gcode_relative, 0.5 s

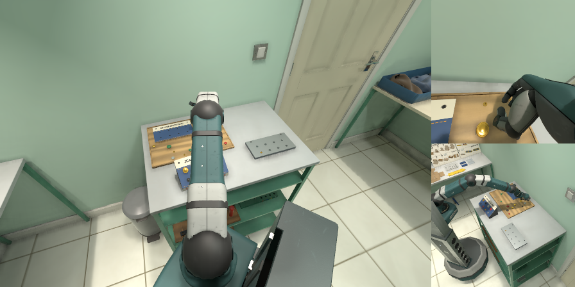R 481 -643 45, 28 6 -96, 18 -98 -1, 4, tips 17 33 106, 18 61 108, 6 43 74. Base. Head -60 46. Camera -20 103 748, 35 -60 -72, -87 -50 0

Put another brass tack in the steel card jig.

G91 G1 X19.0 Y-2.5 Z-20.0 A0.1 B-0.4 C0.6 S4.3
